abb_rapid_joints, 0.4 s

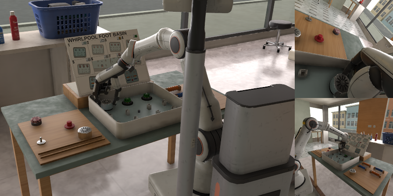R joints -8 23 90 25 64 -101, 650 219 50, 0 3 -100, 35 94 3, 31, tips 21 30 176, 21 102 178, 9 61 102, -14 57 91, -30 56 82. Torso joints 347. Base. Camera -795 582 754, 84 -34 -42, -36 -93 2
MoveAbsJ [-8.0,23.5,90.3,25.4,63.9,-100.8], vmax, fine, tool0;
g_MoveTo 30.7;
Set_thumb [20.7,29.8,176.4];
Set_index [21.3,102.0,178.0];
Set_middle [9.3,61.5,101.7];
Set_ring [-13.8,56.9,90.7];
Set_little [-30.3,55.9,81.7];
Set_torso [347.0];
Set_base [0.0,0.0,0.0];

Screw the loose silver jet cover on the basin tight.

MoveAbsJ [-12.4,14.4,103.0,25.2,37.6,-63.9], vmax, fine, tool0;
g_MoveTo 15.2;
Set_thumb [23.5,51.0,171.6];
Set_index [24.3,80.1,172.7];
Set_middle [9.3,61.5,94.9];
Set_ring [-13.7,57.8,84.3];
Set_little [-29.4,57.3,76.3];
